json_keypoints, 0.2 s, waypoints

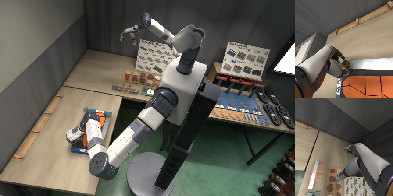R 538 -317 432, 0 0 -100, 100 0 0, 96, tips 15 -12 123, 21 106 124, 4 106 125, -13 107 122, -28 104 102. L 488 348 57, 0 0 -100, -68 -73 0, 22, tips 15 -21 124, 15 -73 126, 6 -43 74, -10 -40 66, -21 -39 59. Camera -39 786 1066, 22 -70 -68, -89 -43 16
{"right": {"points": [538.1, -317.0, 552.0, 480.1, -317.0, 432.0, 596.1, -317.0, 432.0], "thumb": [15.0, -12.0, 123.1], "index": [21.1, 105.6, 124.2], "middle": [4.0, 106.2, 125.3], "ring": [-12.5, 106.7, 121.6], "little": [-28.1, 104.4, 102.2]}, "left": {"points": [487.8, 347.8, 176.9, 473.4, 332.7, 56.8, 502.0, 363.4, 56.9], "thumb": [14.6, -21.3, 124.3], "index": [14.9, -73.1, 125.8], "middle": [6.1, -43.3, 73.9], "ring": [-9.9, -40.0, 66.0], "little": [-21.0, -39.3, 59.3]}}

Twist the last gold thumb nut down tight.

{"right": {"points": [538.1, -317.0, 552.0, 480.1, -317.0, 432.0, 596.1, -316.9, 432.0]}, "left": {"points": [488.3, 346.9, 174.6, 474.0, 331.9, 54.6, 502.4, 362.3, 54.7], "thumb": [14.6, -20.6, 124.3], "index": [14.8, -72.7, 125.8], "middle": [6.1, -44.0, 74.3], "ring": [-10.0, -39.8, 66.3], "little": [-20.9, -39.3, 59.4]}}
